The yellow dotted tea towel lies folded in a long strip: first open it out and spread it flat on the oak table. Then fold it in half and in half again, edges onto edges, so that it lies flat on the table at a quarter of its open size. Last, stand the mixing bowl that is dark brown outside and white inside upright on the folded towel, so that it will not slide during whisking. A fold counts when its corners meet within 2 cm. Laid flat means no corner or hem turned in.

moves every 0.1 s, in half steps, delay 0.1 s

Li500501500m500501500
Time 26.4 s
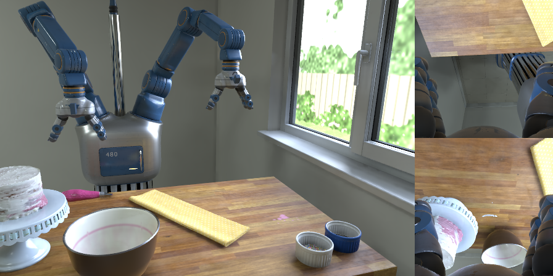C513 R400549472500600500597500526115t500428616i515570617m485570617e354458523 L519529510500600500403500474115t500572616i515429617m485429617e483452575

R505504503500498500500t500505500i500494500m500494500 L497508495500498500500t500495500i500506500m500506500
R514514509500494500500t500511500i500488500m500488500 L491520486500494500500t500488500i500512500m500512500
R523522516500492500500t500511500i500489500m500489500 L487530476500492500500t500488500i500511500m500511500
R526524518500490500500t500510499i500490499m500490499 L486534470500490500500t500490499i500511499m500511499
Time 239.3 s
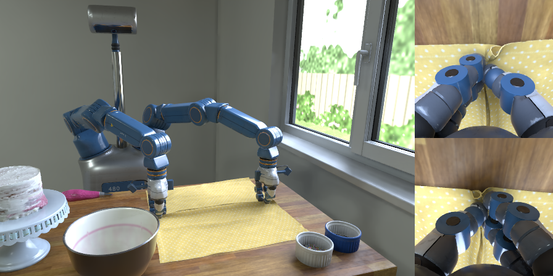C513 R460610465500600499472501596000t500494617i515509619m485507619e402541514 L552610492500600499528499404000t500507617i515493619m484489619e496541544

Rt500505497i500496499m500497499 Lt500496496i500506497m500506499
Rt500506497
R500510498
hold
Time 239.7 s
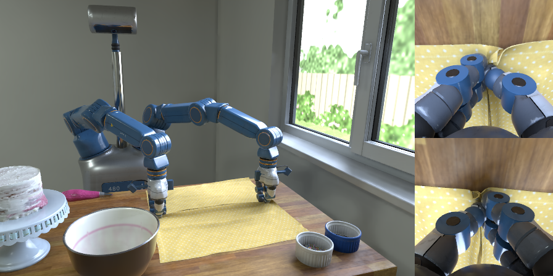C513 R460610465500600499472501596000t500495616i515507619m484507619e402541514 L552610492500600499528499404000t500507615i515495618m484494618e496541544

hold
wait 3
R500510498498500500500 L500508498499500498500
hold
hold
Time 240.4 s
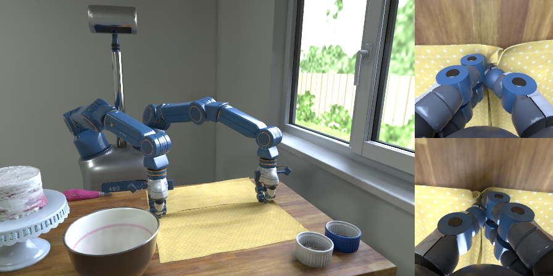C513 R460609465501600499472502596000t500495616i515507619m484508620e402541514 L552610492500600498528498404000t500507615i515495618m485494618e496540544

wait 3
L502508499498498500500
R500510500498500500500
L500508498500500500500
hold
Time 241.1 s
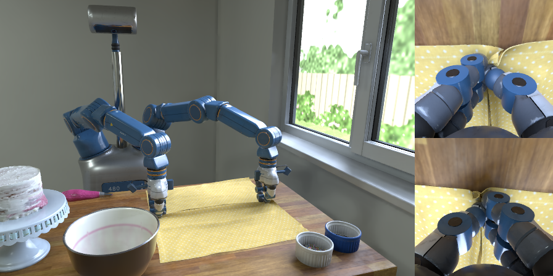C513 R460609465501600498472502596000t500495616i515507619m484508619e401540514 L552610492501600497528497404000t500507615i515495618m484494618e496539544

hold
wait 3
R500502498502500500500 L500498498
R500492500 L500488500502500500500
R500478502502500500500 L500476502
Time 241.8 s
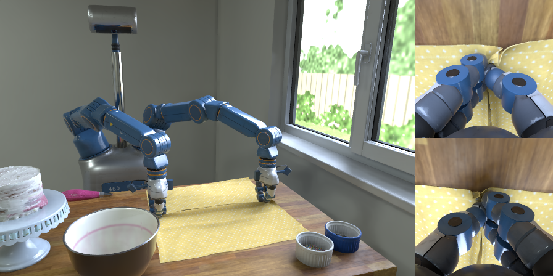C513 R460609465501600498472502596000t500495616i515507619m484508619e401540514 L552609492500600498528498404000t500506615i516495618m484494618e496539544

R499466504502500500500 L499466504502500500500
R501464504502500500500 L497464503
R501468502502500500500 L498468501502500500500
R500480502 L498480501
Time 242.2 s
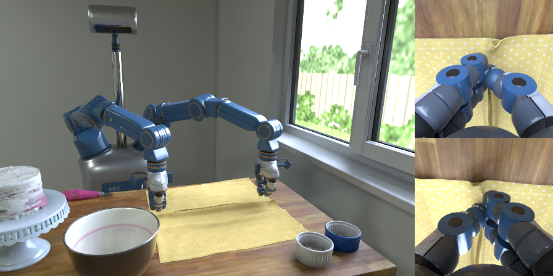C513 R460603465500600500472500596000t500496616i516507619m484508619e401538514 L552603492500600499528499404000t500506615i516495618m484494618e495537544

Rt500501498i500499499m501499499 L500492500502500500500t500499499i499501499m501500500
Rt500499498 L500498502
Rt500500498i500498499m501498499 Lt500498499
Rt500500499i499499500m500499500 Lt500499499m500499500
